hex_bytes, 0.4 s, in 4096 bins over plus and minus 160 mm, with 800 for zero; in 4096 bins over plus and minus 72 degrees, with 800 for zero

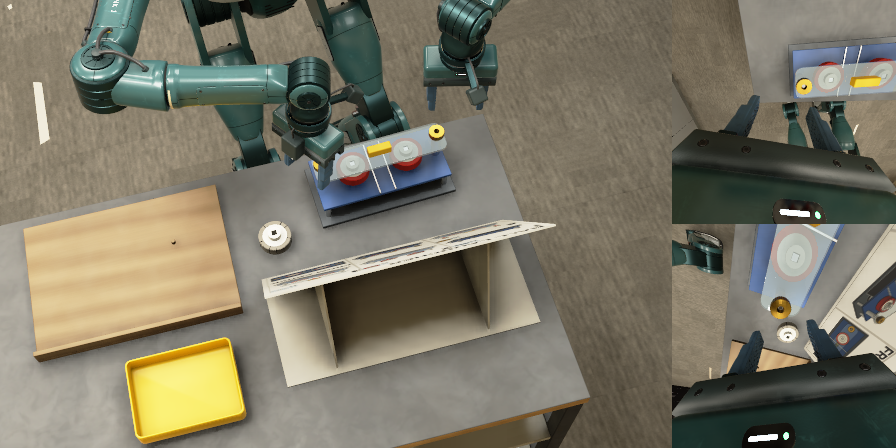R -107 1402 838, -8 99 -10, 75 0 -66, 62. L 135 1362 936, 0 100 0, -100 0 1, 66. Base. Camera 1533, -4 88 46, 100 4 0

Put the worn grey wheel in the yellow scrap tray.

5317A1A8D6D262E4555686475C370D7FC8026F133B800800800
